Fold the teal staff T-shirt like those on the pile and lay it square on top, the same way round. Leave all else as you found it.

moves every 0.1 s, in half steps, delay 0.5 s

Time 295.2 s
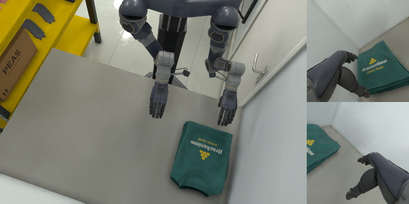C566 R529782366498599486487486402096t515488623i521601626m504606625r487607622l472604602e535799441 L604793362495595470516531594096t515512623i521394624m504394625r488393622l472395602e611813448

R497500503
hold
hold
hold
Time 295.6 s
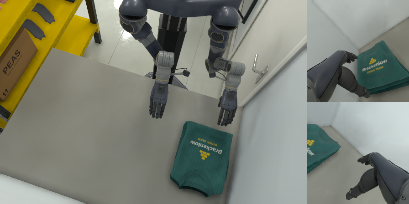C566 R529782366498599486487486402096t515488623i521601626m504606625r487607622l472604602e535799441 L603793362495595470516531594096t515512623i521394624m504394625r488393622l472395602e610813448

hold
hold
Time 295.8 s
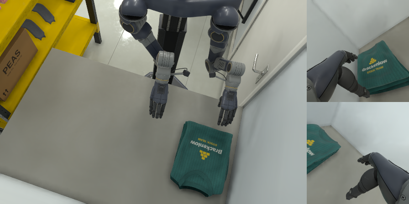C566 R529782366498599486487486402096t515488623i521601626m504606625r487607622l472604602e535799441 L603793362495595470516531594096t515512623i521394624m504394625r488393622l472395602e611813448

hold
hold
hold
hold
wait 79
done
